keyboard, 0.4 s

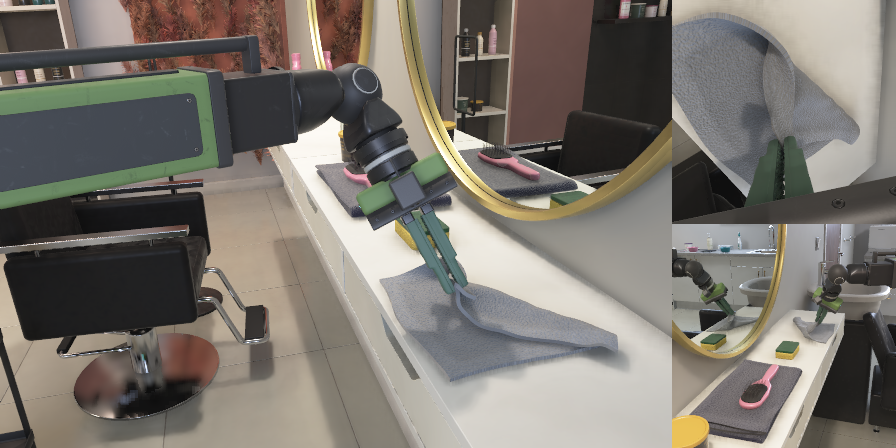R 125 302 585, 43 83 -37, 90 -41 12, 5. Camera 358, -2 36 93, 100 5 0

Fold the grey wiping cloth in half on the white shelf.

> a26 r1 w1 i3 e16 l4 x1
